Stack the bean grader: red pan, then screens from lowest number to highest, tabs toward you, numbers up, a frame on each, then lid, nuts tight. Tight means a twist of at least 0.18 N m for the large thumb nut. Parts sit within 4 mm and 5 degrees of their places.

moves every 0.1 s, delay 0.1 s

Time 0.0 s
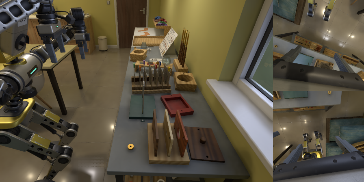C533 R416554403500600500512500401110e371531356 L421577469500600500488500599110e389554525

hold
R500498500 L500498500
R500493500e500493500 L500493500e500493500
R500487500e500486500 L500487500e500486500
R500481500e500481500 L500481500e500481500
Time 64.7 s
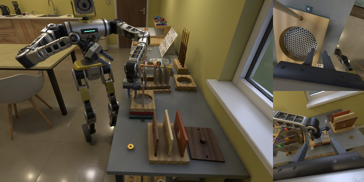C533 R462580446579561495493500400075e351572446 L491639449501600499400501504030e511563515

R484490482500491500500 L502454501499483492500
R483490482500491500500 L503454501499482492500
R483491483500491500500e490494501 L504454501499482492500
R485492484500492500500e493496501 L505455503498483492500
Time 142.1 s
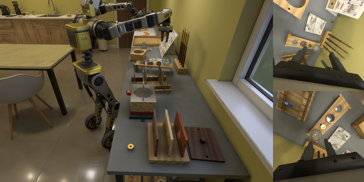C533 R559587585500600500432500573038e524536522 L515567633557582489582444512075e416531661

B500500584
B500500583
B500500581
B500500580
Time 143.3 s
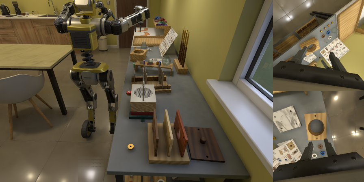C533 R503587677500600500401500512038e517536606 L438567686551582528555444562075e344531643

B500500553
B500500548
R501500500 B500500544
L501500500 B500500540
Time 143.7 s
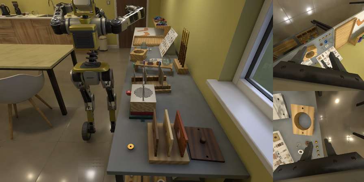C533 R481587692500600500400500496038e507536624 L416567690545582536545444570075e331531632

B500500536
R501500499 B500500532
B500500527
B500500522
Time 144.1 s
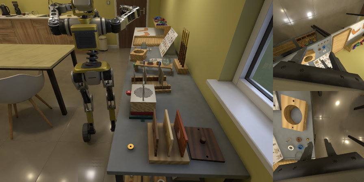C533 R466587699500600500401500484038e498536635 L401567691541582541537444575075e323531624

L501500500 B500500518
R501500500 L501500500500501500500 B500500513
B500500508
B500500502
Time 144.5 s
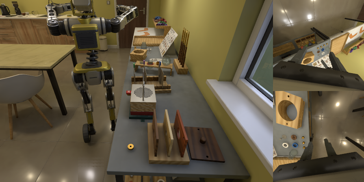C533 R458587702500600500402500479038e494536640 L394567690539582543533444576075e319531619

B501500493
B503500479
R501500500 L502500500 B506500465
R502500500500501500500 B508500452
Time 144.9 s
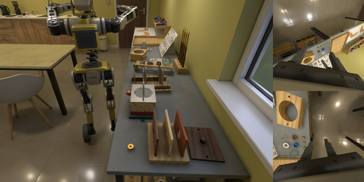C533 R461587701500600500402500481038e496536638 L396567691540582542535444576075e320531621

B510499441
B511499433
L501500500 B512499428
L501500500 B512499427
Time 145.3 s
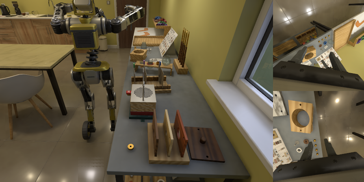C533 R485587694500600500400500499038e508536625 L420567694546582534547444569075e333531639

R500500499 B512499429
B511500434
R500500500 B509500441
B508500452
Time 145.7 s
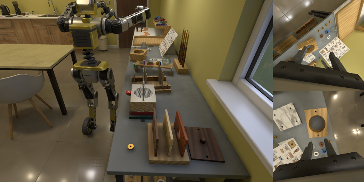C533 R512587678500600500402500520038e521536606 L449567693553582524561445557075e352531657

B506500465
R499500501 L499500501 B503500479
L498500501
R498499501
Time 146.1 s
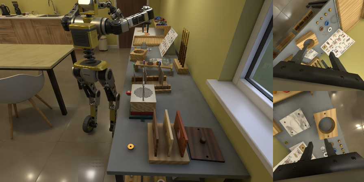C533 R525587668500600500405499531038e525536596 L464568689555582518567445550075e363531665

hold
hold
L500500500
hold
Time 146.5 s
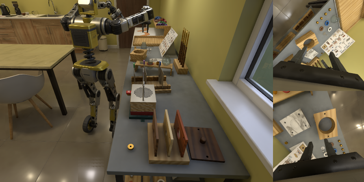C533 R525587668500600500405500531038e525536596 L464567689555582518567444550075e363531665

hold
hold
R501515499
R501531498
R502541497
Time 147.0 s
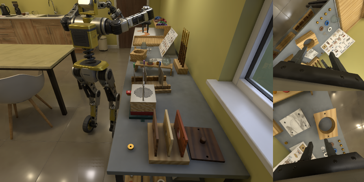C533 R525589668500600501405500531038e525537596 L463567689555582518567444550075e363531665

R503544497
R503546497500501500500
R502546498
R501546499
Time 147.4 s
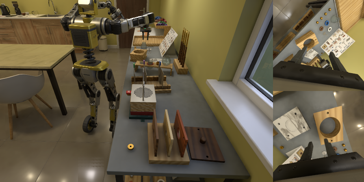C533 R526608667500600500405500532038e527544595 L463567689555582518567444550075e363531665

R500544500
R500537500
R500529500
R500516500
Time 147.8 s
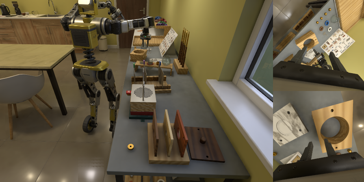C533 R526626667500600500405500532038e527552597 L464567689555582518567444550075e363531665

R500505500
hold
R500500500
R500502500
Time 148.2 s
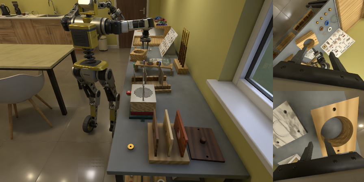C533 R526631667500600500405500532038e527554598 L463567689555582518567444550075e363531665

R497512499e499500503
R495522498500499500500e497504505
R496524499e497508505
R498521499e498510503
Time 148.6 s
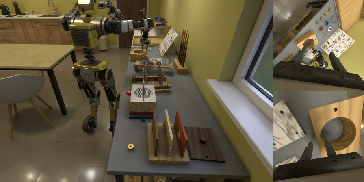C533 R525637666500600500405500531038e526555599 L464567689555582518567444550075e363531665

R500515499
R500509500
R500505501
hold
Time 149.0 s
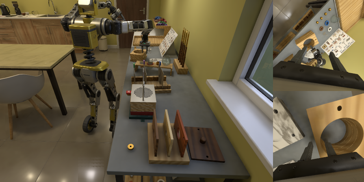C533 R525643666500600500405500531038e525558600 L464567689555582518567444550075e363531665

hold
R500500500500500500462
hold
hold
hold
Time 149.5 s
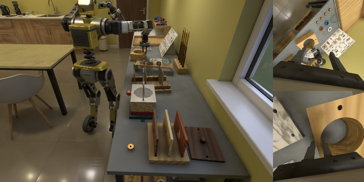C533 R525643666500600500405500531012e525559600 L464567689555582518567444550075e363531665

hold
hold
R500486500
R500472500
R500458501
